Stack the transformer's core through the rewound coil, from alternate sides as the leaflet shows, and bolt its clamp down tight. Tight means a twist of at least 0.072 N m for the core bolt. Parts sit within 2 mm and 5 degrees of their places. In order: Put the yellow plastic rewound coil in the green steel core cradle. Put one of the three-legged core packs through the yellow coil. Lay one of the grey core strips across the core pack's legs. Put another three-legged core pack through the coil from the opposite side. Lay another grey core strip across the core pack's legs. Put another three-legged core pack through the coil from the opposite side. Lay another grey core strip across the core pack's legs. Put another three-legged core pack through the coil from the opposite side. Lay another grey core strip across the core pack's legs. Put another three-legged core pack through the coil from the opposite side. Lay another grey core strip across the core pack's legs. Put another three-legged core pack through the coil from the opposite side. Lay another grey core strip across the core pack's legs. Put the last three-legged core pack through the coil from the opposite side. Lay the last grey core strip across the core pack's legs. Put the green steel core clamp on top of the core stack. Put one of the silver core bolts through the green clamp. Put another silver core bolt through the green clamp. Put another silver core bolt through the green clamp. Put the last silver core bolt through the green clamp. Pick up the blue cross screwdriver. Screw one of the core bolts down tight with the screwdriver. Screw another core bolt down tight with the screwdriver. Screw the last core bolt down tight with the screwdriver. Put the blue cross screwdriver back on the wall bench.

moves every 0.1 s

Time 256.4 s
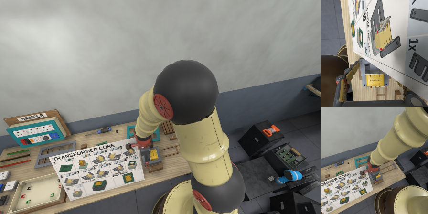C549 R478702327495600499473500596095e513539292

R506499500500500498500
R506499500500500497500
R506499501
R506499501500501498500
R506498500
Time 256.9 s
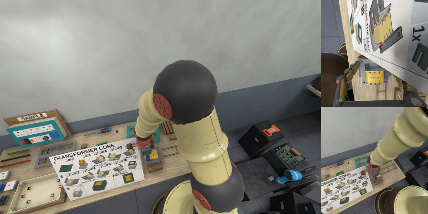C549 R480702328498600499474500597095e512539293

R506498500
R506498500
R506498501
R506498500
R506498500
